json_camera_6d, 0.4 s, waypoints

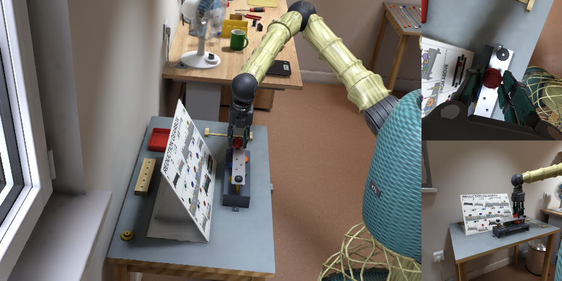R 97 -3 1782, -5 75 66, 100 8 -1, 37. Camera 1123, 7 -83 -55
{"arm": {"position": [0.097, -0.003, 1.782], "rotation": [0.065, -0.657, 0.751, 0.996, 0.084, -0.013], "gripper": 0.037}}

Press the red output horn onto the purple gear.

{"arm": {"position": [0.097, 0.008, 1.787], "rotation": [0.072, -0.730, 0.680, 0.996, 0.086, -0.014], "gripper": 0.000}}
